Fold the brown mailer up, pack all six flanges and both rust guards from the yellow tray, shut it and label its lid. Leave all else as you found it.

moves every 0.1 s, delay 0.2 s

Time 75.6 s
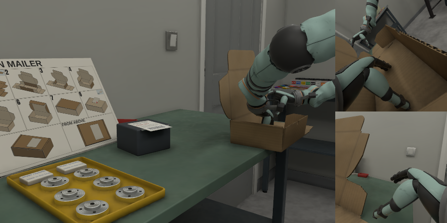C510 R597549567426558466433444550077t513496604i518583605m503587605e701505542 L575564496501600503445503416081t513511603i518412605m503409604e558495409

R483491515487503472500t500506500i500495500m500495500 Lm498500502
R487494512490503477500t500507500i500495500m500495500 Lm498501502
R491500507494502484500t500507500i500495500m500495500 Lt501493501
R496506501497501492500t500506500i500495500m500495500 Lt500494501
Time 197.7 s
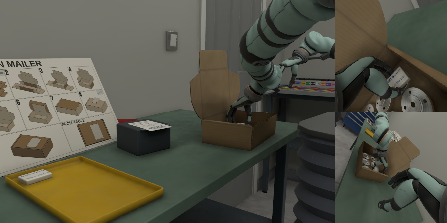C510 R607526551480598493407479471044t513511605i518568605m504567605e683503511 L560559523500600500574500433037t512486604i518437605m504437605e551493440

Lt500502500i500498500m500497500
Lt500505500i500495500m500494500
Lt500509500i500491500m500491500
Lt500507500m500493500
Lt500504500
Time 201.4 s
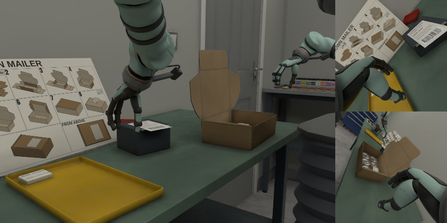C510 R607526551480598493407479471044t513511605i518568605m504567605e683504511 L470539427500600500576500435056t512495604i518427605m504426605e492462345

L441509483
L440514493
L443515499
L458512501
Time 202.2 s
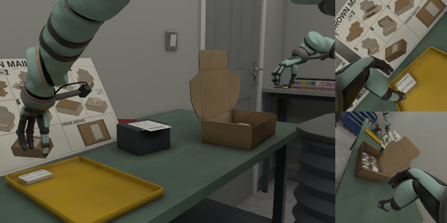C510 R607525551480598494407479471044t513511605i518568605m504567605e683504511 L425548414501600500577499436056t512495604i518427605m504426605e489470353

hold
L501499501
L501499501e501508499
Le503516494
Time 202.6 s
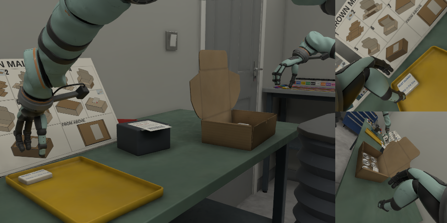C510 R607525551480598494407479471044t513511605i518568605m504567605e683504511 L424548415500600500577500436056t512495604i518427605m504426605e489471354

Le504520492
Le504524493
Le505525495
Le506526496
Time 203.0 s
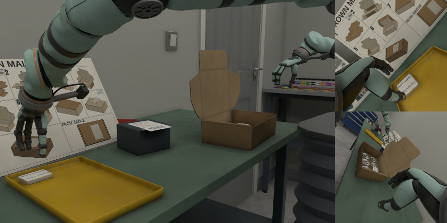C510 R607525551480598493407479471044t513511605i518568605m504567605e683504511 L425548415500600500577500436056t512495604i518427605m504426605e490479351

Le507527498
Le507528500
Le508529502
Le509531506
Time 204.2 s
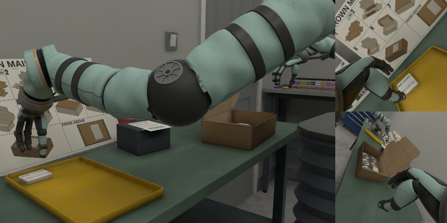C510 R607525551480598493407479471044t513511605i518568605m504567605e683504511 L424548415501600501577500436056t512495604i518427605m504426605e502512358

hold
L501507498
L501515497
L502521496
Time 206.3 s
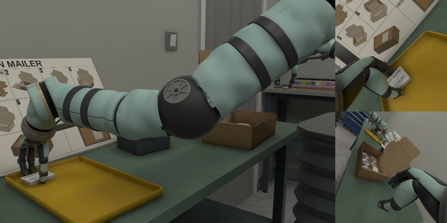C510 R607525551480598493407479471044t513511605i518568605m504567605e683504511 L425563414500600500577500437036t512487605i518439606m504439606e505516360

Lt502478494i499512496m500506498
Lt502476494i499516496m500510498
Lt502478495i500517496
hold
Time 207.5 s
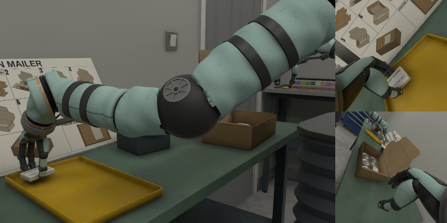C510 R607525551480598493407479471044t513511605i518568605m504567605e683504511 L425559413500600500577500437034t512486605i518439605m503439606e504516360

L529466499
L542475501
L552484504500501499500
L558490506e519514482
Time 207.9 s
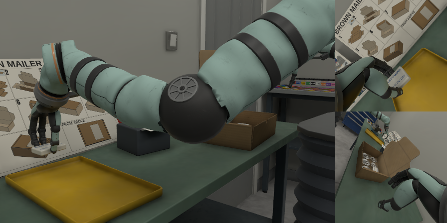C510 R607525551480598493407479471044t513511605i518568605m504567605e683504511 L437544413499600500577501437034t512486604i518439605m503439606e507516349

L560492507500501499500
L560491509
L557493517
L554495526
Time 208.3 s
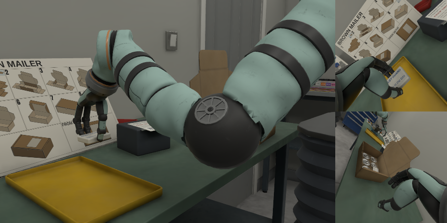C510 R607525551480598493407479471044t513511605i518568605m504567605e683504511 L460540416499600500577501436034t512486604i518439605m503439606e514521343

L552497534e506514525
L551499538500501499500t503477494i499515496m500509497e507517534
L550498539
L549498539500501499500
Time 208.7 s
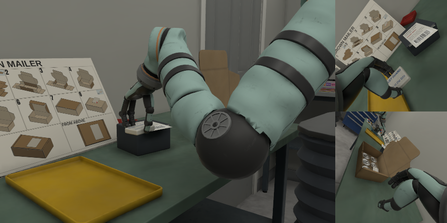C510 R607525551480598494407479471044t513511605i518568605m504567605e683503511 L485539431499600500577500436034t512486604i518439605m503439606e518527351

L547498538
L547498538
L547499539
L547500540
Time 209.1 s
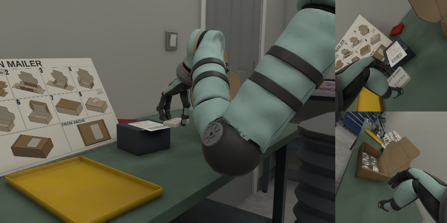C510 R607525551480598493407479471044t513511605i518568605m504567605e683504511 L504538447500600500576500435034t513486604i518439605m503439606e521532365

L545499541501501500500
L543498542e507492542
L539500545501501499500e487478542
L533502548500502499500e478468544
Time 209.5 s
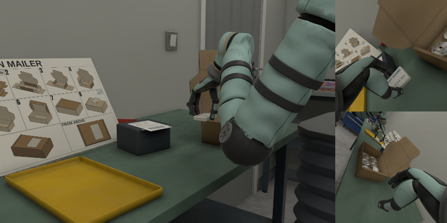C510 R607526552480598493407479471044t513511605i518568605m504567605e683504511 L526539468500600500576500435034t513486604i518439605m503439605e532534391

L530504549e480461546
L527506546e493466543
L520514537e504478531
L514523527e507489519
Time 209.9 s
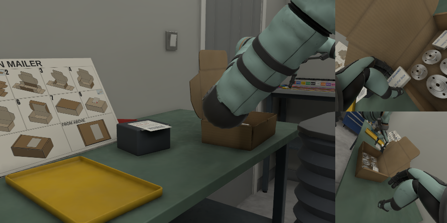C510 R607525552480598494407479471044t513511605i518568605m504567605e683503511 L539541487499600499575500434034t513486604i518439605m503439605e526523406

L507530515e504496508
L501532505
L498525499
L497517497
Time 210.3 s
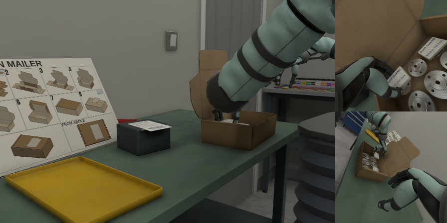C510 R607526551480598493407479471044t513511605i518568605m504567605e683504511 L544554498500600499575500434034t513486604i518439605m503439605e529518416

L499509498
L499504499t501477494
hold
hold
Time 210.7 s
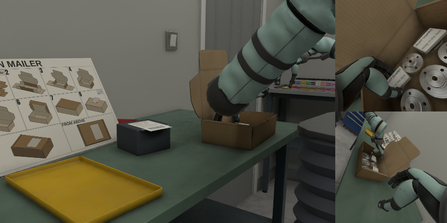C510 R607525551480598493407479471044t513511605i518568605m504567605e683504511 L544559498500600500575500434034t513486604i518439605m503439605e529519414

hold
Lt500482497i500511498m501507498
Lt500494499i500504499m500502499
Lt500501500i500499500m500499500
Lt500501500i500498500
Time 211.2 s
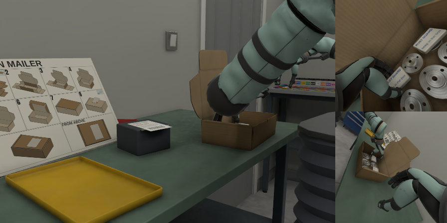C510 R607525551480598493407479471044t513511605i518568605m504567605e683504511 L543559498500600500575500433035t513486604i518439605m504439605e529519414

Lt500501500i500498500m500498500
Lt500502500i500498500m500497500
Lt500505500i500494500m500493500
Lt500508500i500490500m500490500
Lt500505500
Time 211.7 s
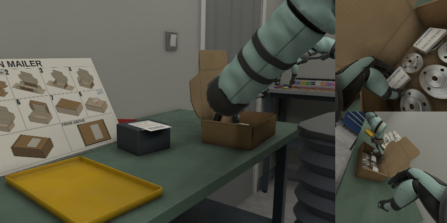C510 R607526551480598493407479471044t513511605i518568605m504567605e683504511 L543560498500600500575499434041t513489604i518436605m503436605e529519414

hold
hold
hold
hold
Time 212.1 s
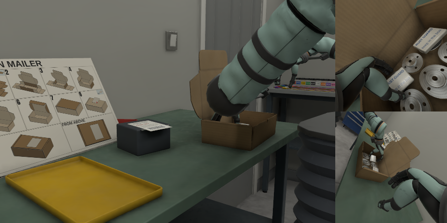C510 R607525551480598493407479471044t513511605i518568605m504567605e683504511 L543560498500600500575499434056t513495605i518427605m503427605e528519414

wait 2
L500497499
L501494498
L501487498
L501480498
L502469497e499494505
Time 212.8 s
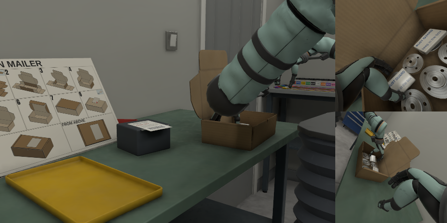C510 R607526551480598493407479471044t513511605i518568605m504567605e683504511 L544558498500600500575499433056t513495605i518427605m503427605e529519414

L504461496e500493507
L503466497
L502477498
L501488498
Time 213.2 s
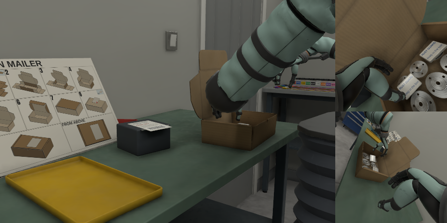C510 R607525551480598493407479471044t513511605i518568605m504567605e683503511 L545545497501600500575500433056t513495605i518427605m503427605e528517416

hold
hold
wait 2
B499496503
B497486511
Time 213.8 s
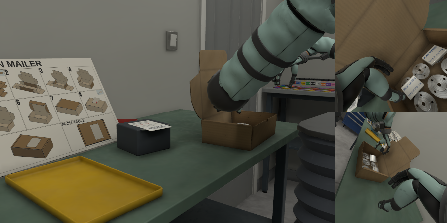C510 R607525551480598493407479471044t513511605i518568605m504567605e683503511 L545541497500600500575499434056t513495605i518427605m503427605e529516417

B493472522
L505498501500500501500 B490458531
B489449538
B488446541
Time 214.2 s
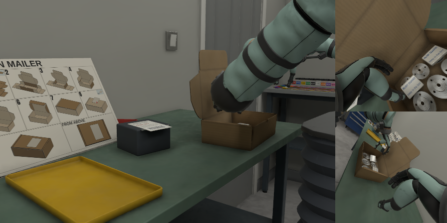C510 R606525553481598493408480468044t513511605i518568605m504567605e685503516 L546541497501600500577499436056t513495605i518427605m503427605e534516417

B488448539
B490455534
B493466526
L495499495 B496480515
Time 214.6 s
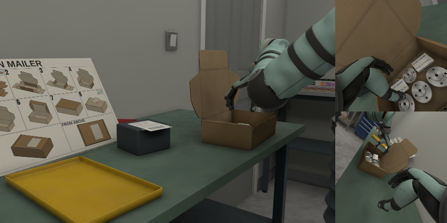C510 R611526568481598490413479456044t513511605i518568605m504567605e691503541 L558540504500600500585500447056t513495605i518427605m503427605e556516422

hold
hold
hold
hold
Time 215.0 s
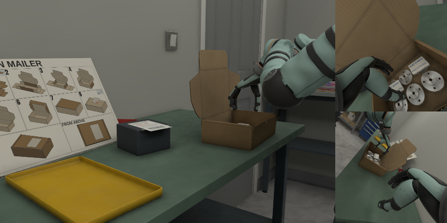C510 R609526571482598489414479453044t513511605i518568605m504567605e691503546 L560541505500600500587500450056t513495605i518427605m503427605e560517422

hold
hold
hold
hold
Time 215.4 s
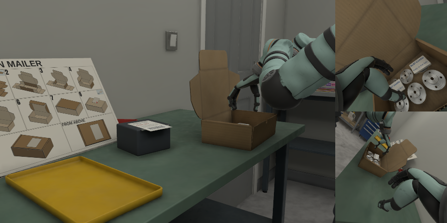C510 R609525571482598490414479453044t513511605i518568605m504567605e692503546 L560540505500600500587500450056t513495605i518427605m503427605e560516423

hold
hold
R497499499497503500500t500496499i500505500m500505500 L501496498503501504500
R492499500493506499500t500495499m500506500 L502492496506501508500
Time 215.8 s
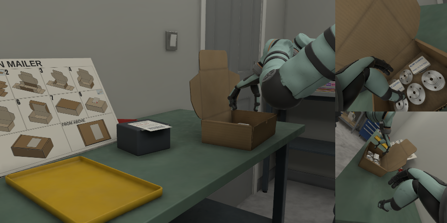C510 R609525571482598490414479453044t513511605i518568605m504567605e692503546 L559541505500600500587500450056t513495605i518427605m503427605e560516423

R482499500486511498500t500496500m500505500 L501487491512502516500
R473499498480517498500i500502500 L501483487517504523500
R468498497477519497500 L502482486519505526500e483498480
R467498497476520497500 L502484487520505526500e482493483
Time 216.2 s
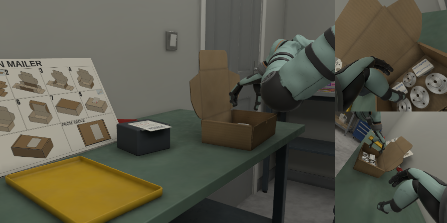C510 R605526571482596479410476464053t513507604i518572605m504572605e688504547 L559538503486599510585517449056t513495605i518427605m503427605e558518419

R467499497476521497500 L498487490521505527500e482490486
R467500497476521498500 L495490493521505527500e484489490
R468500496476521498500 L491495496521505527500e488490494
R468500496476521497500 L487498499520504527500e492491498
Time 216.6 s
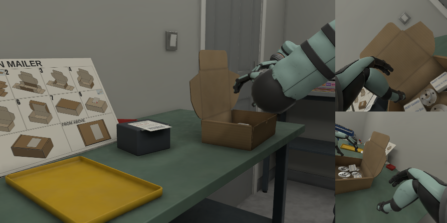C510 R588525569476583449403475506054t513506605i518573605m504573605e677506547 L558530499448574543561567457056t513495605i518427605m503427605e549515410

R467500496476521497500 L486499504519504525500e497493504
R467500495476520498500 L487499512516504521500
R464500493480517498500 L488499527510503513500
R462500491486513499500 L487498539504501506500
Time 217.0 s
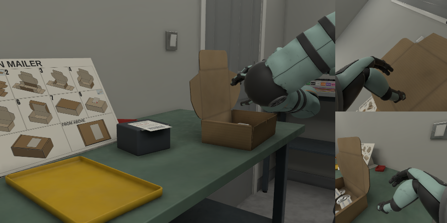C510 R573525567461562432410489542054t513506605i518573605m504573605e671509546 L552528501430535562527594478056t513495605i518427605m503427605e548512411

R465499488493507500500 L487498536
R471498485498503500500 L489499525500500500500e508490522
R481496486 L492499513
R490496490 L495498505
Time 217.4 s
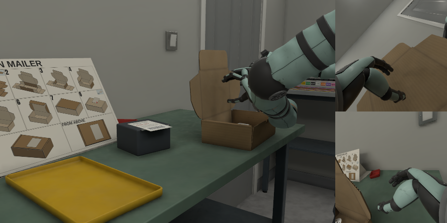C510 R558526563452550428417500556054t513506605i518573605m504573605e661510545 L546528517428524565517597484056t513495605i518427605m503427605e553509423

R496497494 L498498501
hold
hold
hold
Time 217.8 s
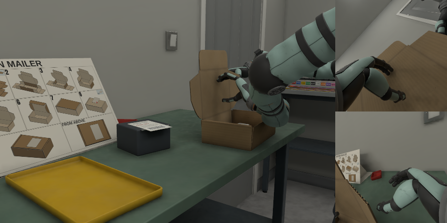C510 R553525560451550429418500557054t513506605i518573605m504573605e660510545 L544528519428524565518597484056t513495605i518427605m503427605e553508425

Le502507495
Le508521487
L501498498e514529482
Le520531482
